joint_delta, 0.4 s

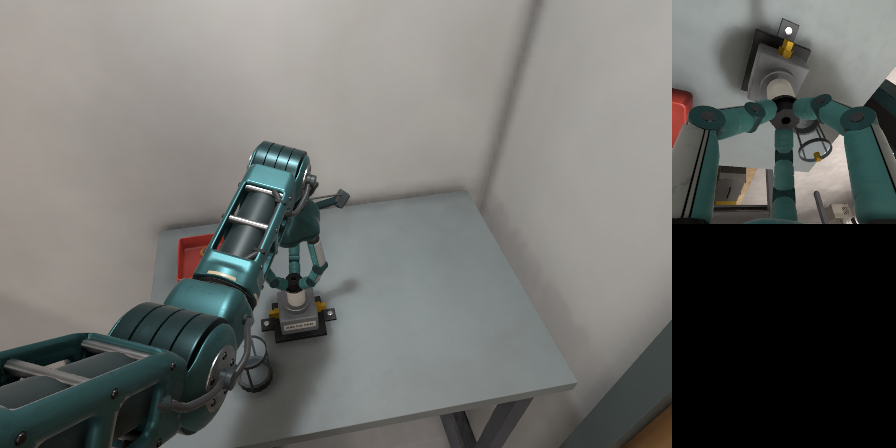R joints 43 35 62 9 -67 163, 466 -342 121, -15 8 -99, -88 45 17, 19, tips 0 -16 151, 16 9 152, -17 10 152. Torso joints 844. Base. Camera 13 -185 716, 63 -33 -71, -47 -88 -1

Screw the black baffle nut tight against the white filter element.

R500500498499497495503t500499500i501500500m499500500 B500500500
